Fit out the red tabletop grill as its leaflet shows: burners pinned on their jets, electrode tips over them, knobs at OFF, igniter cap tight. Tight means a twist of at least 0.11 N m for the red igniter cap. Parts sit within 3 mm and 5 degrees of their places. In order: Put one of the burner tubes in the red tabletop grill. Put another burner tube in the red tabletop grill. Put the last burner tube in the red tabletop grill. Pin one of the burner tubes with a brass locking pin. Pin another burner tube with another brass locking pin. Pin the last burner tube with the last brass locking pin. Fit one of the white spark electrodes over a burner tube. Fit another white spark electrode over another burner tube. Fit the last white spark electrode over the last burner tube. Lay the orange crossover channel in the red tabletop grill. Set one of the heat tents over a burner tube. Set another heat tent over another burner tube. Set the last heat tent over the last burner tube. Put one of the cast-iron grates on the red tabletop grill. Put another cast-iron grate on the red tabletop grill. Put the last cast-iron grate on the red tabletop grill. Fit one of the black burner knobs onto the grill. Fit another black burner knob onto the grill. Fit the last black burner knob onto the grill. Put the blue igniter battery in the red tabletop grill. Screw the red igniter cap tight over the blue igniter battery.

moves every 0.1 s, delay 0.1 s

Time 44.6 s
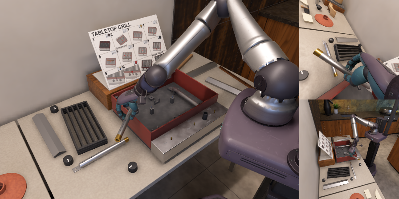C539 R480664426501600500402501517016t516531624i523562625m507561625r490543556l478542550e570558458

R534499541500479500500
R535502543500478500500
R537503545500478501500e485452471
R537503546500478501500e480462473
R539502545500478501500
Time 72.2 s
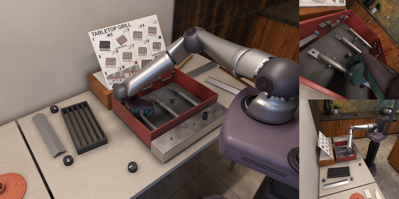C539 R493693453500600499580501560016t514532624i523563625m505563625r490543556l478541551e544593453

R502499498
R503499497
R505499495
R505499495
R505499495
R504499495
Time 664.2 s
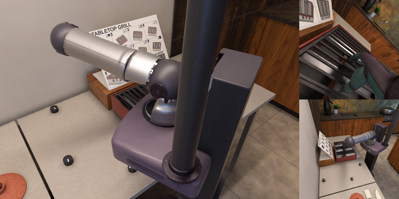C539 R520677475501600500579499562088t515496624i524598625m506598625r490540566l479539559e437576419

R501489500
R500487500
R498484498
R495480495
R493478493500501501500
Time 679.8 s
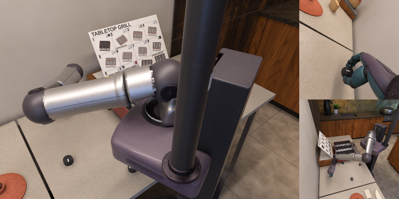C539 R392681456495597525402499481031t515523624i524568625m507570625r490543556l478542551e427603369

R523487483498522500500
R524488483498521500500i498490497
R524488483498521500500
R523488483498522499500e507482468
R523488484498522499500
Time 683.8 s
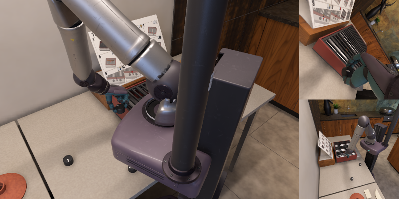C539 R469662435515598487573498568031t515523624i523568625m507569625r490543556l478542551e450528396

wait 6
R502500500
hold
hold
R501500501
hold
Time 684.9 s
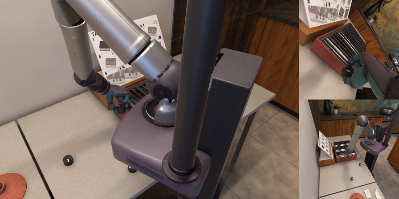C539 R470663435515598487574498567031t515523624i523568625m507569625r490543556l478542551e451528397

hold
B498498498
B493493493
B484485486
B475476478
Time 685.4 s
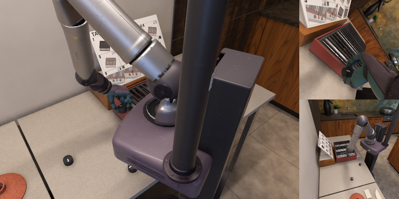C539 R474663437515598487575497566031t515523624i523568625m507569625r490543556l478542551e455528399

B468469471
B462464465
B456460461
B452456458
B450454455
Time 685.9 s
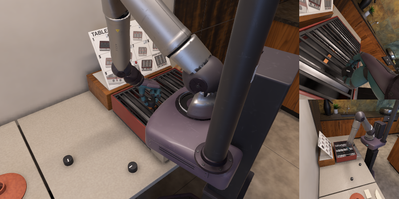C539 R512663449513598485583498555031t515523624i523568625m507569625r490543556l478542551e487528413

B449453454
B450454455
B452457458
B457461461
B462465466
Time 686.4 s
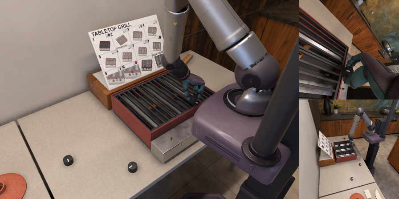C539 R559663456510598483591498542031t515523624i523568625m507569625r490543556l478542551e529528424

B469471472
B477478479
B485485486
B493493493
hold
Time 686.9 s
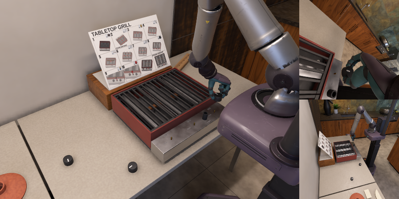C539 R580663456509598482594498535031t515523624i523568625m507569625r490543556l478542551e547528427

hold
hold
hold
hold
R501508499500499501500
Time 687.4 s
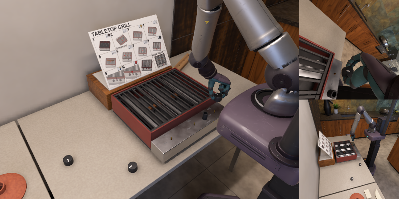C539 R579663456509598482594498535031t515523624i523568625m507569625r490543556l478542551e547528427

R500516500500498502500
R500523500500497502500
R500524501500497502500
R501521500
R501516500
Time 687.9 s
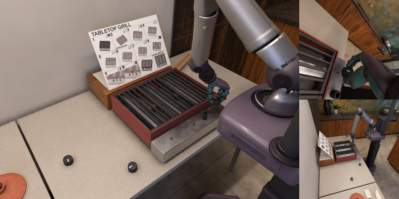C539 R579670456508598482593500538031t515523624i523568625m507569625r490543556l478542551e544533430

R501511499
R501508499
hold
R501502500
hold
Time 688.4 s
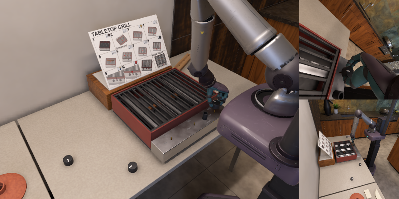C539 R579674456507598483592500538031t515523624i523568625m507569625r490543556l478542551e541537432

R501500500
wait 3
R502503501
R504506501
R504508501
R503508501
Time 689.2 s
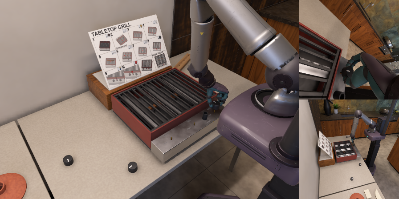C539 R579675456507598482592500538031t515523624i523568625m507569625r490543556l478542551e541538432

R502508500
R501508500e493509500
R501507499
hold
R501503499
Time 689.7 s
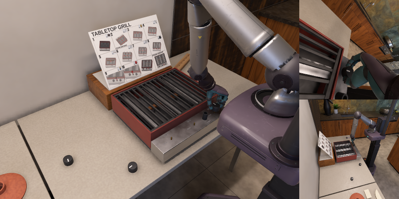C539 R579679457507598482592500538031t515523624i523568625m507569625r490543556l478542551e539542433

hold
hold
R501500500
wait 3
R501501500
R501503500
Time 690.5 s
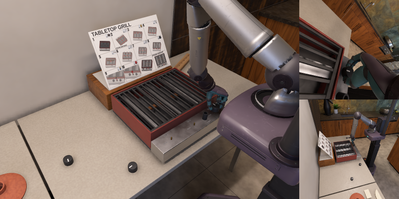C539 R579679457507598482592500538031t515523624i523568625m507569625r490543556l478542551e538543433

R501504500
R501504500
R501504500
R501504500
R500503500
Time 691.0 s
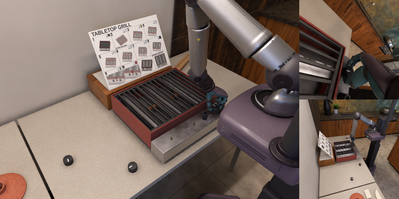C539 R579681457507598482592500538031t515523624i523568625m507569625r490543556l478542551e538544434

R500502500
hold
hold
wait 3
R501501500t502527491i499487496m499487495
R501502500t502529491m499486495
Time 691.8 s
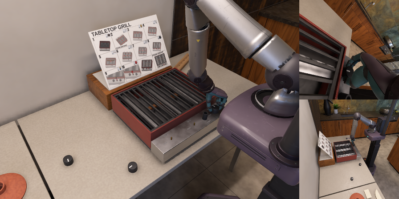C539 R579682457507598482592500538030t515523624i524568625m506569625r490543556l478542551e537545434

R501503500t503530490i498485496m499484494
hold
R502502499
R502502499
R501503499
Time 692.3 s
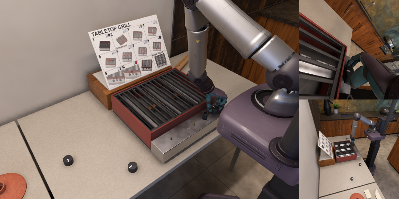C539 R579683457507598482592500538029t514524624i524567625m505569625r490543556l478542551e537547435

R501503500
R500503500
R501503500
R501503500
R501503500
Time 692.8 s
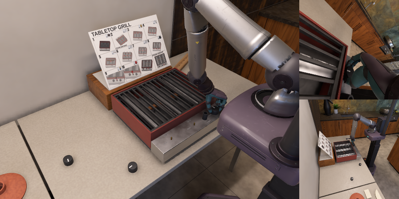C539 R579684457508598483592500538029t514524624i523567625m505569625r490543556l478542551e536547435

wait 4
R501503499500499501500
hold
hold
hold
R501504500
R501505500
R501506500
hold
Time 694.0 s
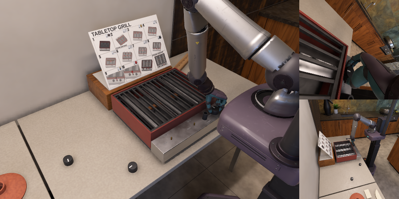C539 R579684457507598483592500539029t514524624i523567625m505569625r490543556l478542551e536548435

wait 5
R501504499t505530490m501485495
R501502499
R501501499
R501499499
R501499500
R501498500
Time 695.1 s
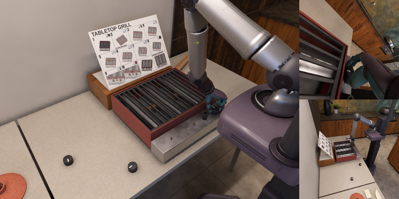C539 R579684457507598483592500539029t515524624i524567625m506569625r490543556l478542551e536547435

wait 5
R501499500t502516496i499492498m500492497
R501500500t500501500i500499500m500499500
R501501500t500498500i500502500m500502500
Rt500496500i500504500m500504500
Rt500491500i500511500m500510500r500499502l500499501
Ri500511500m500510500r500498506l501498505
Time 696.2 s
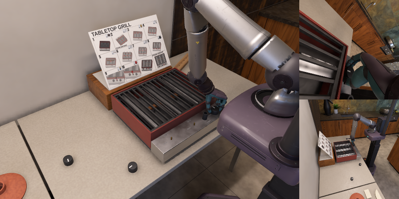C539 R579684457507598483592500539036t515521624i524570625m506572625r490543556l478542551e536547435

Rt500495500i500507500m500506500r500498506l500499503
Rm500501500r500497504l501499506
Rr500500504l500499504
Rm500499500
Rr500501503l500499502
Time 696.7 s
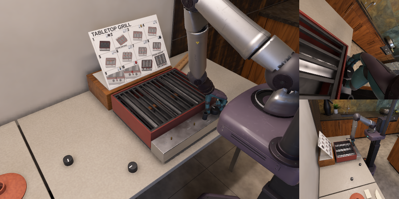C539 R579684457507598483592500539050t515514624i524579625m506580626r490540563l479540558e536547435

Rr500500502
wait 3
R501494499
R501489499
R501484499
R500482499t500499500i500501500m500501500
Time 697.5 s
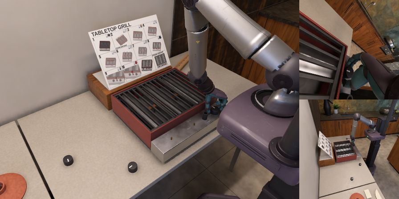C539 R579682457507598483592500539050t515514624i524579625m506579625r490540566l478539559e538545434

R499479497502498501500e502481485
R498476494504495502500t500498500i500502500m500502500e497478475
R497473492505493503500e494477467
R497473491506493503500t500498500i500502500m500502500e496476466
R497476493505494503500e498479469
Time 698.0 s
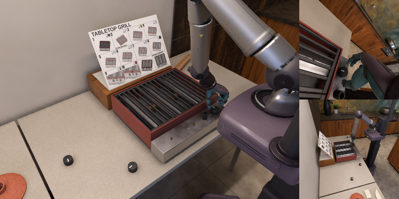C539 R578674455506599486590500543053t515513624i524580625m506581625r490540566l478539559e538538428

R498481494504495502500e499484475
R499487496503496501500e500489483
R500492498e500494490
hold
hold
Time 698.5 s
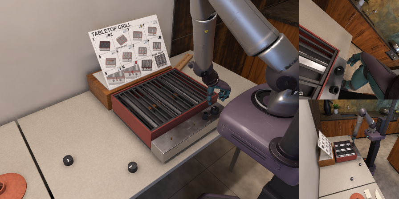C539 R577667454504600492587500549055t515512624i524582625m506582625r490540566l478539559e537531418

hold
R484498490500493501500
R467496480501485501500
R452495472501479502500e485493450
R447495469502477502500
